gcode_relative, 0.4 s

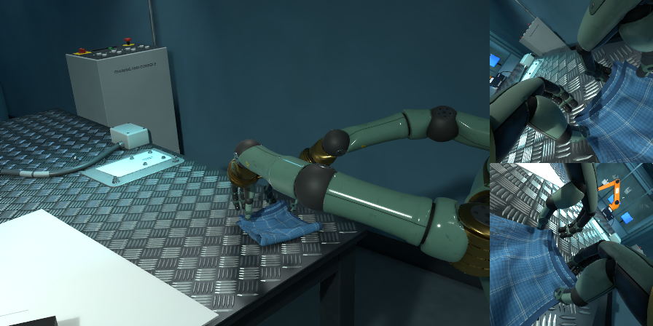R 551 86 831, 16 5 -99, 93 32 16, 31, tips 13 18 104, 18 61 105, 3 61 105. L 584 167 839, 5 -2 -100, -90 42 -5, 33, tips 12 -16 105, 18 -62 106, 3 -63 106. Camera -163 804 1344, 70 -61 -37, -67 -74 -7

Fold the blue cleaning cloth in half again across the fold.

T1 G91 G1 X-6.2 Y-1.9 Z0.7 A0.5 B-0.9 C0.5 S21.2
T1 M100 (thumb) 0.2 3.2 0.0
T1 M100 (index) 0.0 -4.1 0.0
T1 M100 (middle) 0.2 -4.7 0.0
T2 G91 G1 X-39.6 Y-5.1 Z0.4 A0.2 B0.2 C-8.2 S34.1
T2 M100 (index) 0.0 -1.4 0.0
